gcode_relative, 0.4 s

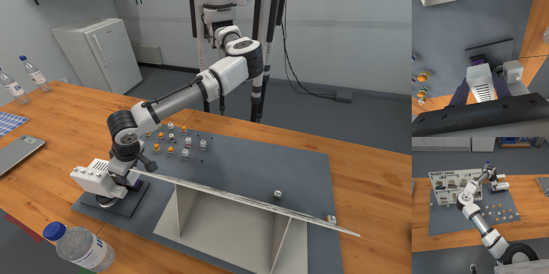R 853 -87 106, 5 -35 -94, 99 14 0, 48. Base. Camera 1057 318 591, -63 -34 -70, -41 91 -8

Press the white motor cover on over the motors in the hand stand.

G91 G1 X-5.3 Y4.3 Z-20.3 A-1.7 B-5.2 C0.2 S38.4
